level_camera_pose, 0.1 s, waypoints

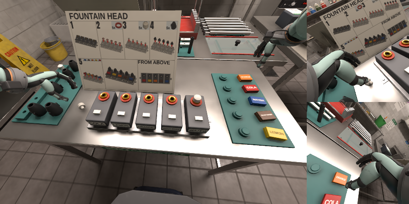R 416 288 418, 0 100 0, 35 0 94, 59, tips 13 3 105, 18 75 105, 4 75 105. L -305 306 274, 37 93 -1, -11 3 -99, 43, tips 12 -11 104, 18 -67 105, 3 -67 106. Base. Head 5 37. Camera 404, -2 81 59, 100 3 0
R604572355500600500535500594059t500500500i500500500m500500500 L424577319537593499489503401043t500500500i500500500m500500500 B500500500 E500500

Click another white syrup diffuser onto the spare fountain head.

R604572355500600500534500594059m499500500 L423575319546587485466502406044 B501499500 E497500
